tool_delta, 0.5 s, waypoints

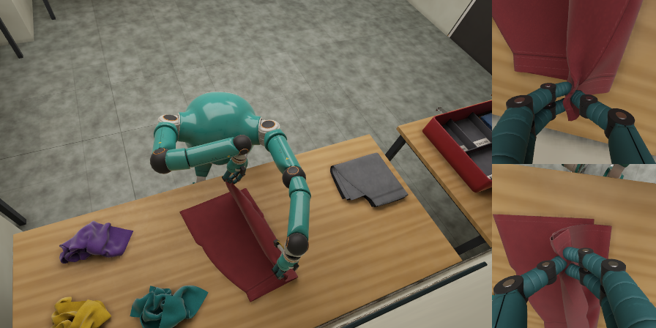R 43 1151 680, -8 100 -4, 85 9 52, 0, tips 0 -17 143, 12 -5 144, -12 -4 144. L 242 1212 318, -3 99 -11, 84 8 54, 0, tips 0 4 145, 12 -10 146, -12 -11 146. Base. Camera 2130, 7 83 55, 100 -8 0

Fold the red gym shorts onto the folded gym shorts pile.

R500501500t500521490i500484490m500483490 L499501500t500472481i500522490m500522490 B534435530
